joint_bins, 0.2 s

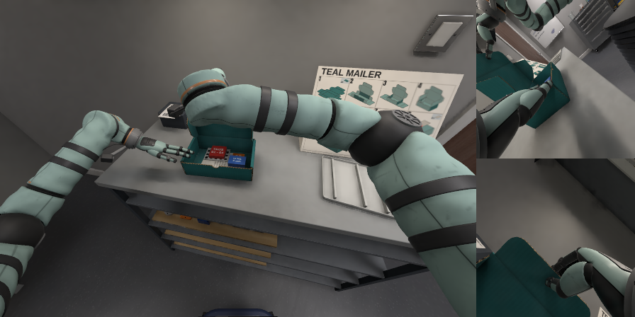R joints 107 27 -65 91 55 -112 119, 643 51 1080, 64 -4 -77, 76 -5 64, 0, tips 15 36 102, 20 46 105, 5 44 106. L joints 58 53 -22 75 137 -101 -34, 581 236 867, 2 -23 -97, -7 97 -23, 26, tips 47 -87 62, 23 -121 80, 4 -130 84. Torso joints 156. Base. Head 0 31. Camera 209 0 1270, 70 0 -71, 0 -100 0

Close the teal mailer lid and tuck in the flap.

127 125 125 122 122 128 131 0 128 128 128 128 128 128 128 128 128 128 128 128 127 128 128 128 33 128 128 128 128 128 128 128 129 129 128 128 128 128 128 128
